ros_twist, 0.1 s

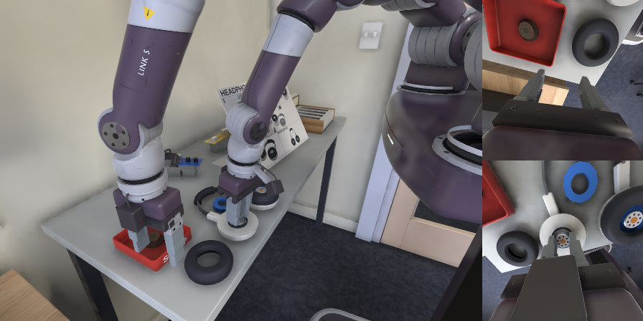R 416 104 45, 12 -3 -99, -27 -96 0, 27. L 489 282 80, 0 0 -100, -100 2 0, 68. Base. Camera 226 520 412, 36 -82 -45, -92 -39 -1

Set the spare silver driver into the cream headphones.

right_twist: {linear: {x: 0.000, y: 0.000, z: 0.000}, angular: {x: 0.00, y: 0.00, z: 0.00}}
right_gripper: {position: 0.000}
left_twist: {linear: {x: 0.000, y: 0.000, z: 0.000}, angular: {x: 0.00, y: 0.00, z: 0.00}}
left_gripper: {position: 0.068}
cmd_vel: {linear: {x: 0.000, y: 0.000}, angular: {z: 0.00}}
